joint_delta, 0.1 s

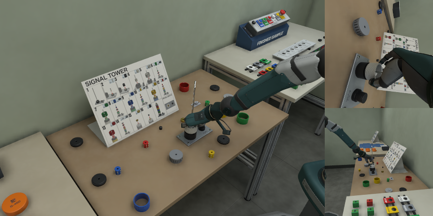R joints 44 22 119 -10 -49, 457 -408 73, -7 -57 -82, 99 -12 0, 33, tips 15 14 124, 15 79 125, 6 45 62. Torso joints 480. Base. Camera 769 405 827, -17 -78 -61, -98 22 1

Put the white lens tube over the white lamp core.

R499506502492501485t500515498i501485498m500500500 B500500500
